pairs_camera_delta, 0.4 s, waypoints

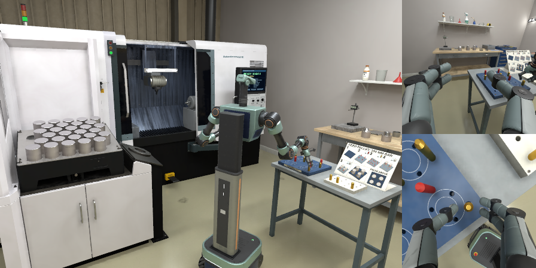R 953 266 2367, 33 92 20, -6 23 -97, 39, tips 0 -29 146, 12 27 146, -12 27 147. L 478 -61 2662, 97 -5 25, 25 26 -93, 66, tips 0 42 145, 12 -41 147, -12 -41 147. Base. Camera 926, 2 -97 -25

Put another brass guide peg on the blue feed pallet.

R: position x=+41 y=-16 z=-74 rotation rx=-0.1 ry=+5.1 rz=+0.2 grip=+1 thumb thumb_x=+0 thumb_y=-1 thumb_z=+0 index index_x=+0 index_y=+0 index_z=+0 middle middle_x=+0 middle_y=+0 middle_z=+0 | L: position x=+0 y=+0 z=+0 grip=+1 thumb thumb_x=+0 thumb_y=+1 thumb_z=+0 index index_x=+0 index_y=-1 index_z=+0 middle middle_x=+0 middle_y=-1 middle_z=+0 | base forward=+0 left=+0 turn_left=+0.0
